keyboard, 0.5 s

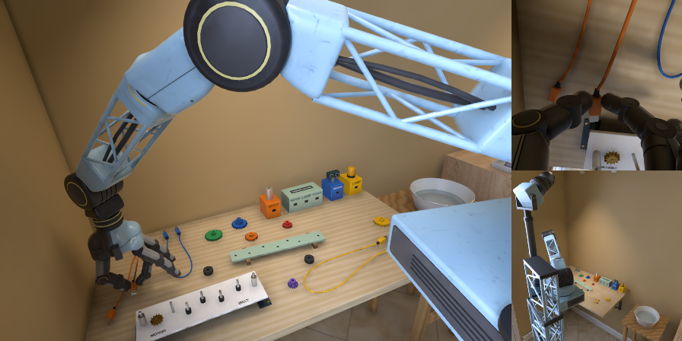R -350 540 538, 2 100 1, 89 -2 45, 9, tips 0 -17 175, 30 103 173, 0 15 178, -30 103 173. Camera 610, -3 43 90, 100 7 0

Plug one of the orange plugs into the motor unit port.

> d5 r159 s27 i1 q14 l1 x9 index 0 -4 1 ring 0 -4 1
